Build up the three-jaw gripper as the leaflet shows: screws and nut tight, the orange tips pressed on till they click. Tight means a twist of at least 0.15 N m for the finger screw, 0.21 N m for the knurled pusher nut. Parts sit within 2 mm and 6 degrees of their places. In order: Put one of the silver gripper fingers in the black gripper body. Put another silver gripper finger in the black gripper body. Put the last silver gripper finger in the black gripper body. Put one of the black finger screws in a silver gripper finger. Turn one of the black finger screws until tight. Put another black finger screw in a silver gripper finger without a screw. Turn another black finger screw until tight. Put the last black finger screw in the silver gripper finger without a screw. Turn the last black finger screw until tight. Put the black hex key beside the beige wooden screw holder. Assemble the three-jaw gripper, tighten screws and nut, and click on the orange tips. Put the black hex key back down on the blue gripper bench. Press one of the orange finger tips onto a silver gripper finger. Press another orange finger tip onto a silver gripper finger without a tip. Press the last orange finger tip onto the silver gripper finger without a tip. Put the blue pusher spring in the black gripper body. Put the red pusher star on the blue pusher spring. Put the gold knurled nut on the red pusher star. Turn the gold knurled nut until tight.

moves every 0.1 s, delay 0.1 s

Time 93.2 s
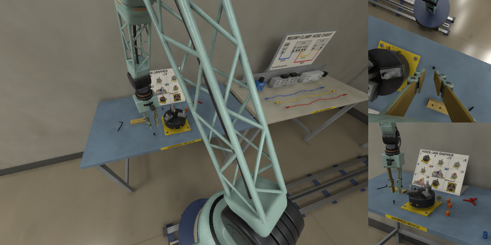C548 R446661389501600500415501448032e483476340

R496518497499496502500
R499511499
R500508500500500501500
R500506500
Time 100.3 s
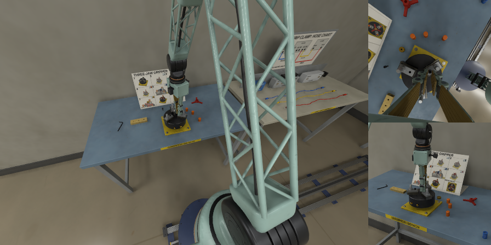C548 R490649411500600499557499418012e514468347

R499500503500539500500
R499500503500539501500
R500500503501540501500
R501500503501540500500
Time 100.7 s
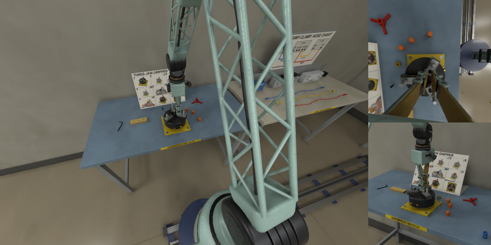C548 R489649413500600500498500400012e514469348

R501500503500540500500
R501500503500540500500
R502500502501539500500
R502500502501539500500
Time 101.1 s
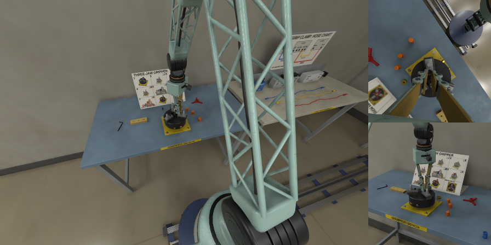C548 R490649414500600500440500420012e514469348

R502500502500538500515
R502500501499523499507
R500500500500504499500
R498500499501483500500
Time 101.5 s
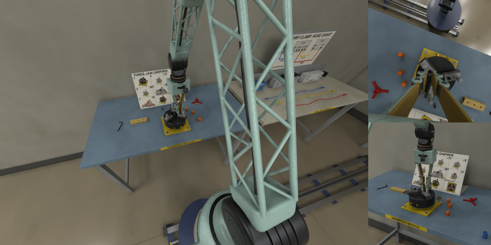C548 R491649415500600500412500453019e515469349

R498500498500468500500
R498500498500461500500
R498500498500460500500
R498499497500461500500
